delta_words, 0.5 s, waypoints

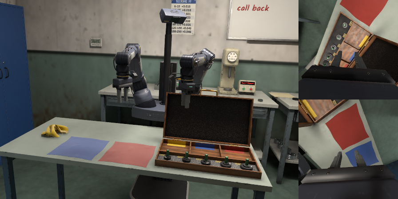R -135 336 1319, 0 100 0, -58 0 -81, 40. L 200 335 1255, 0 100 1, -25 -1 97, 40. Base. Camera 636, 1 24 97, 100 -3 0

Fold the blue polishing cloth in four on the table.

L down 1 ccw 1 B499342501
